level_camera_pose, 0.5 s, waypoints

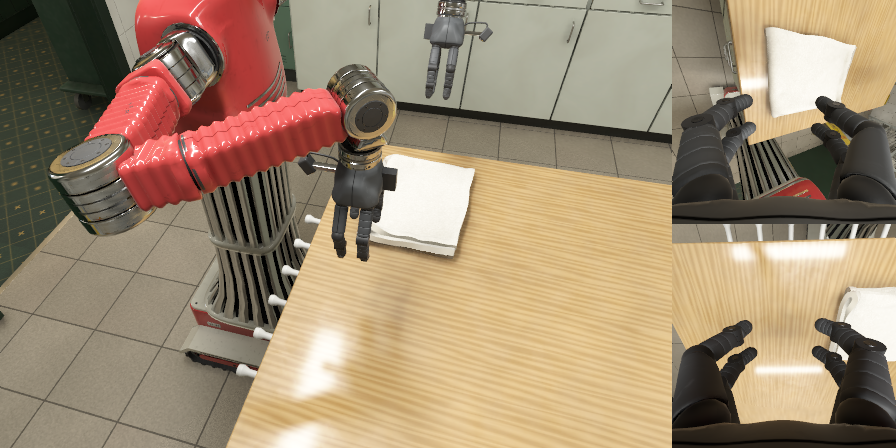R 21 559 524, 0 100 0, 26 0 97, 69, tips 18 -43 147, 18 42 146, -18 43 146, -18 -42 147. L 211 559 946, -11 90 -43, -23 -44 -87, 70, tips 18 43 147, 18 -43 147, -18 -43 147, -18 43 147. Camera 1641, -2 72 70, 100 3 0
R505640381500600500526500597069t500500500i500500500m500500500r500500500 L553640486489590457477456413070t500500500i500500500m500500500r500500500

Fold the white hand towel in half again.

done
